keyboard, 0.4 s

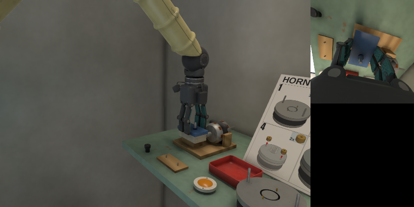R 130 288 780, 1 100 1, 85 -1 53, 58. Camera 367, 0 26 97, 100 0 0

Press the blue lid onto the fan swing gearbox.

> f8 x10
